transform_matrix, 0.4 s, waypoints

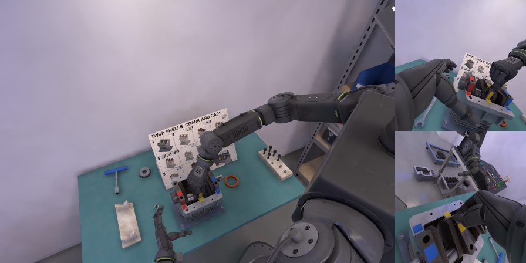R 426 60 223, 0 -2 -100, -10 99 -2, 0, tips 16 39 102, 14 50 104, 6 38 53, -9 36 47, -18 36 42. L 414 205 228, 13 -92 -36, -98 -7 -20, 81, tips 12 25 95, 18 -104 95, 3 -104 96, -10 -104 93, -24 -101 75. Base. Camera 138 363 976, 48 -50 -72, -75 -66 -4
right matrix: -0.995 -0.102 -0.003 0.426 -0.102 0.995 -0.016 0.060 0.004 -0.016 -1.000 0.223; gripper: 0.000; thumb: 0.016 0.039 0.102; index: 0.014 0.050 0.104; middle: 0.006 0.038 0.053; ring: -0.009 0.036 0.047; little: -0.018 0.036 0.042
left matrix: -0.159 -0.978 0.135 0.414 -0.375 -0.067 -0.925 0.205 0.914 -0.197 -0.356 0.228; gripper: 0.081; thumb: 0.012 0.025 0.095; index: 0.018 -0.104 0.095; middle: 0.003 -0.104 0.096; ring: -0.010 -0.104 0.093; little: -0.024 -0.101 0.075
base: 0.000 0.000 0.000

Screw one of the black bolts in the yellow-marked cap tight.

right matrix: -0.875 0.483 0.004 0.427 0.483 0.875 -0.004 0.063 -0.006 -0.001 -1.000 0.224; thumb: 0.014 0.046 0.099; index: 0.014 0.041 0.101
left matrix: -0.160 -0.978 0.136 0.417 -0.368 -0.069 -0.927 0.206 0.916 -0.198 -0.349 0.226; thumb: 0.013 0.026 0.094; middle: 0.004 -0.105 0.096; little: -0.024 -0.100 0.076
